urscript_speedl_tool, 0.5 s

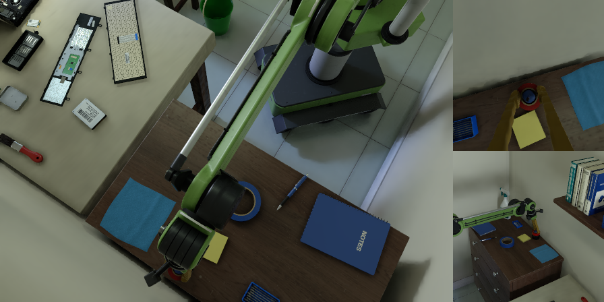R -138 899 -55, -19 95 -24, -80 -1 60, 38. Camera 1826, -2 96 27, 100 2 0

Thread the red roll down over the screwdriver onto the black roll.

speedl(in_tool([0.000, 0.007, 0.006, 0.14, 0.01, 0.04]), a=5)
rq_move(155)
